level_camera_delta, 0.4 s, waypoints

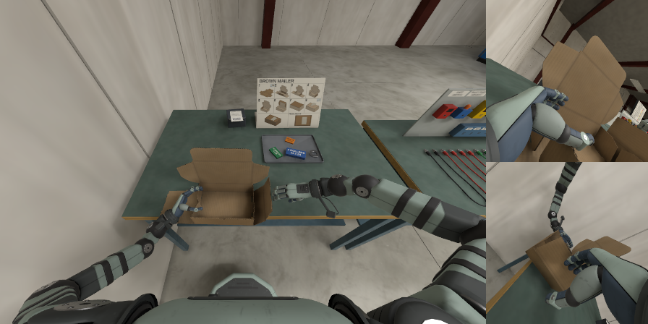R 156 578 295, -36 92 17, -93 -37 -1, 58, tips 13 5 105, 18 76 106, 3 76 106, -10 76 102. L -178 609 313, 99 -5 13, 14 26 -95, 73, tips 18 2 104, 18 -84 105, 3 -83 105, -11 -84 102. Base. Head 0 50. Camera 1556, 0 77 64, 100 0 0

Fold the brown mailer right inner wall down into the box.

R449491502498505500501t500498500i500500500m500499500r500499500 L500509499499500499504t491504499i500500500m500500500r496500500 B500500500 E495496
